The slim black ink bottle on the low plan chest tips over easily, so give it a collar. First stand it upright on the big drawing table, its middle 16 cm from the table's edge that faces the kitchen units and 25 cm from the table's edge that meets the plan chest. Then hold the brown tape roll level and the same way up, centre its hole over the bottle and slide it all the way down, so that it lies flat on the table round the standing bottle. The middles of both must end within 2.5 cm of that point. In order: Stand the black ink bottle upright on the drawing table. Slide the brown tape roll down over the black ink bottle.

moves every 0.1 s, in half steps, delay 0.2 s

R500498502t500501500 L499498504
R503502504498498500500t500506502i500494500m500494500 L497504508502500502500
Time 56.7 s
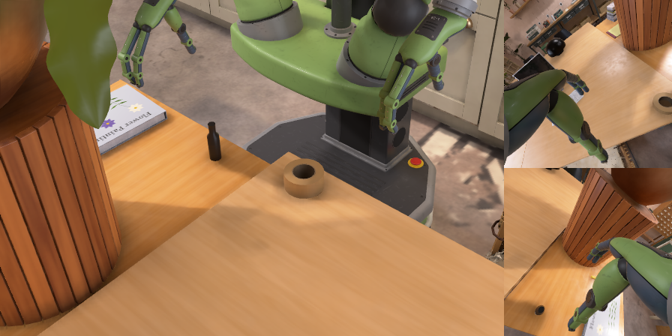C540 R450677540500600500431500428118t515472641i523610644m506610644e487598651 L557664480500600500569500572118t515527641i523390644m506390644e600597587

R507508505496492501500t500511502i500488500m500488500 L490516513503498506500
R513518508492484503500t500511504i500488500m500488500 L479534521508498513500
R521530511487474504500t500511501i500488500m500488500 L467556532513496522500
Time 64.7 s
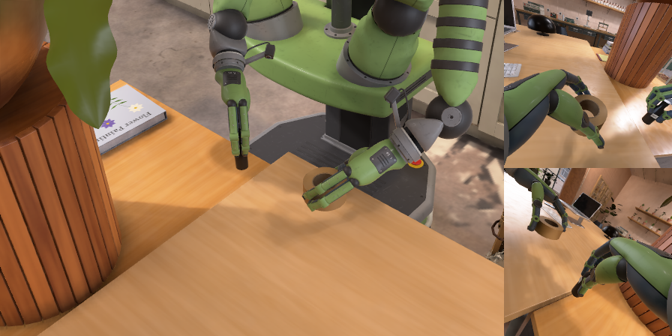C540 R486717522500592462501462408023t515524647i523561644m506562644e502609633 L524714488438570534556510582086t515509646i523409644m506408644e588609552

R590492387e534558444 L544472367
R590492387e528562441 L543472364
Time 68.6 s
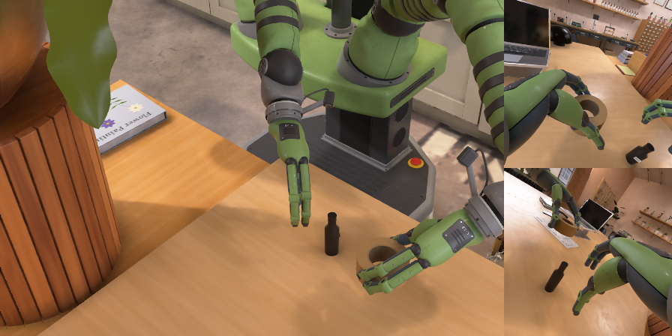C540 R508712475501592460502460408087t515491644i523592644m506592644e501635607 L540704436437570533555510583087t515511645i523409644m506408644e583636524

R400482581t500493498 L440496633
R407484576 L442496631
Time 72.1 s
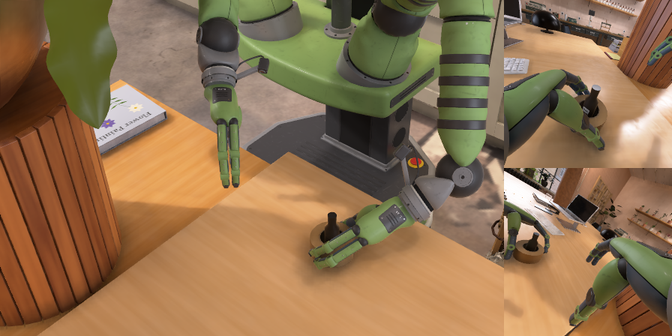C540 R481707496501592461501461408110t515478643i523603644m506603644e481617623 L525730470437570533555511582090t515512645i523408644m506407644e582624533

Lt500510499i500488500m500490500
Lt500509499i500492500m500493500
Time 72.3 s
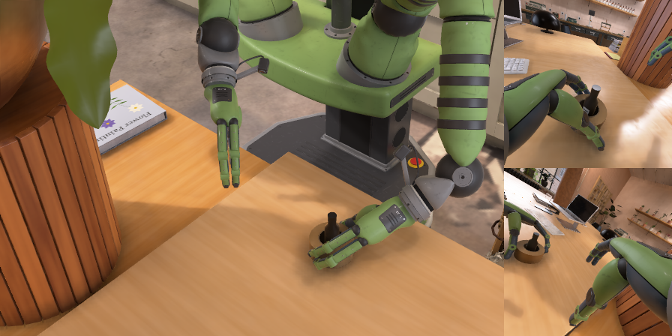C540 R481707496501592461501461408110t515478643i523603644m506603644e481617623 L525730470437570533555511582093t515513644i523405644m506404644e582624533

Lt500504499
Li500501500
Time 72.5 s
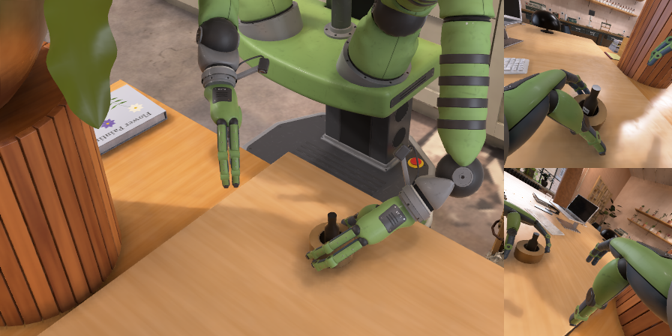C540 R481707496501592461501461408110t515478643i523603644m506603644e481617623 L525730470437570533555511582107t515519644i523397644m506397644e582624533

hold
L502496502
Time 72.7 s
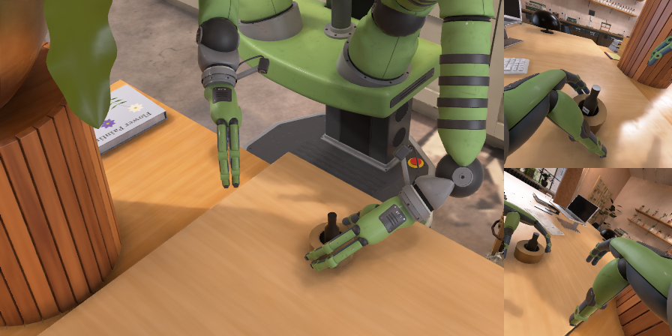C540 R481707496501592461501461408110t515478643i523603644m506603644e481617623 L525729470437570533555511582111t515522643i523396644m506396644e582624533

L506482499
L513464494
L526436485
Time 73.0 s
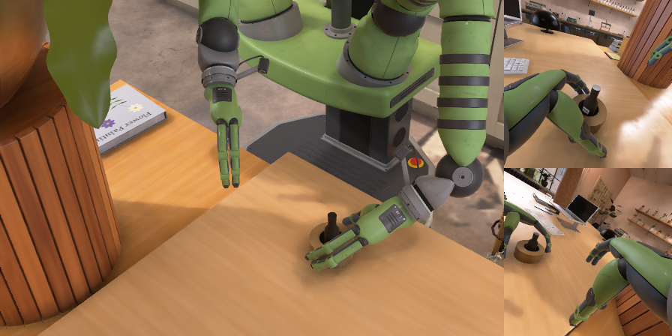C540 R481707496501592461501461408110t515478643i523603644m506603644e481617623 L525729470437570533555511582111t515522643i523397644m506396644e582624533

L541414477
L561400468
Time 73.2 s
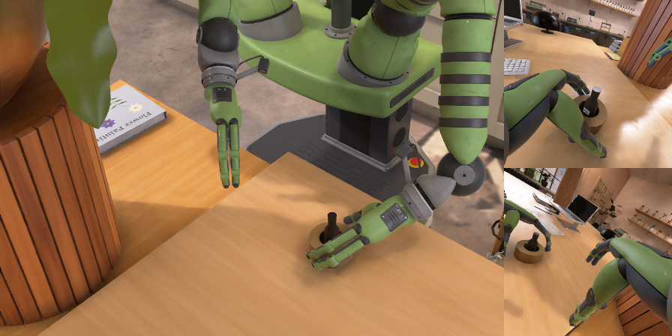C540 R481707496501592461501461408110t515478643i523603644m506603644e481617623 L525728470437570533555511583111t515522643i523397644m506396644e583624534

L574394464
L582398461
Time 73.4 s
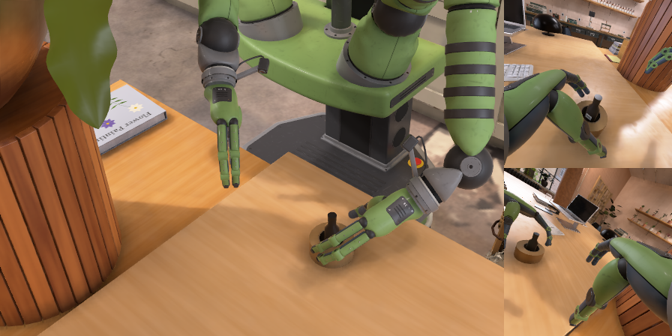C540 R481707496501592461501461408110t515478643i523603644m506603644e481617623 L528722468437570533555511582111t515522643i523397644m506396644e584621537

L578404462
L567424469
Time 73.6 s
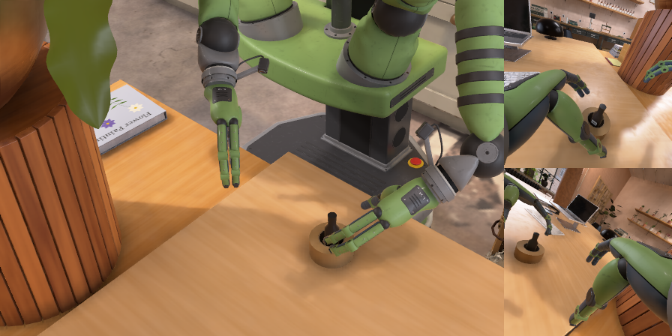C540 R481707496501592461501461408110t515478643i523603644m506603644e481617623 L534713465437570533555511583111t515522643i523397644m506396644e586619539

L549444478
L528468490
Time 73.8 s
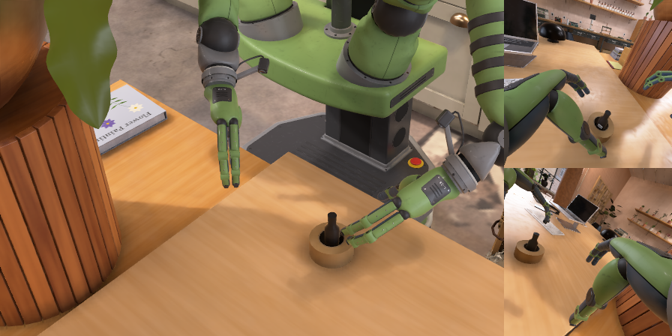C540 R481707496501592461501461408110t515478643i523603644m506603644e481617623 L540705462437570533555511583111t515522643i523397644m506396644e588618541

hold
L504492501
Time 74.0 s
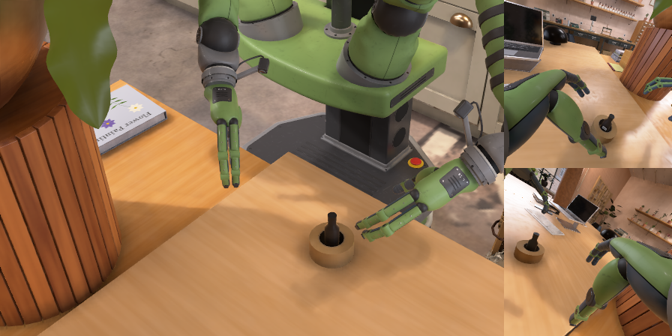C540 R481707496501592461501461408110t515478643i523603644m506603644e481617623 L545700459437570533555511583111t515522643i523397644m506396644e589618541

hold
hold
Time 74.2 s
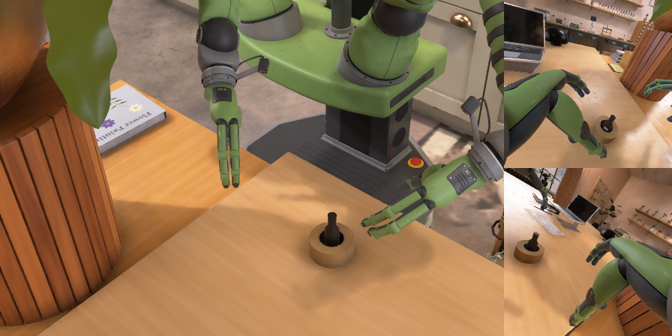C540 R481707496501592461501461408110t515478643i523603644m506603644e481617623 L546698458437570533555511582111t515522643i523397644m506396644e589618541

hold
hold
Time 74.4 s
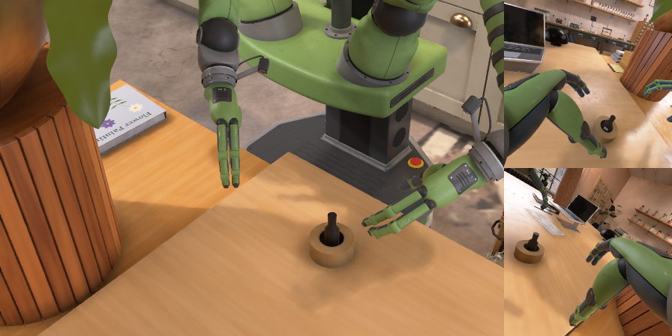C540 R481707496501592461501461408110t515478643i523603644m506603644e481617623 L547698458437570533555511582111t515522643i523397644m506396644e589618541

hold
hold
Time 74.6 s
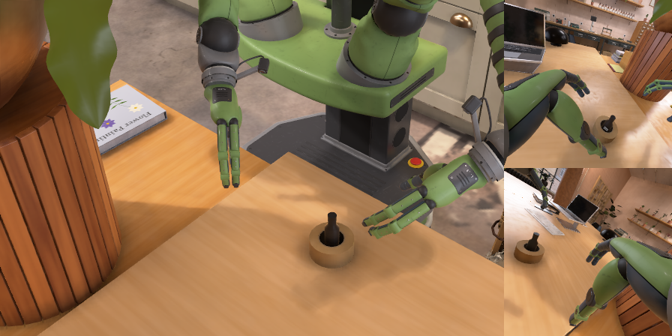C540 R481707496501592461501461408110t515478643i523603644m506603644e481617623 L547698458437570533555511583111t515522643i523397644m506396644e589618541

hold
hold
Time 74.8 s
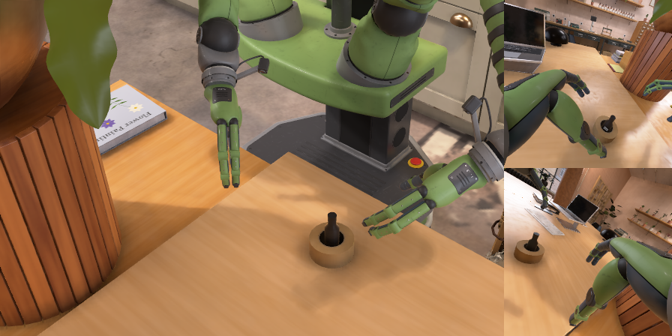C540 R481707496501592461501461408110t515478643i523603644m506603644e481617623 L547698458437570533555511583111t515522643i523397644m506396644e589618541

hold
hold
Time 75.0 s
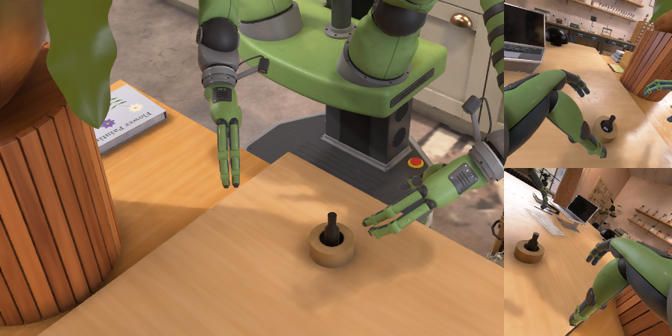C540 R481707496501592461501461408110t515478643i523603644m506603644e481617623 L547698458437570533555511583111t515522643i523397644m506396644e589618541

done
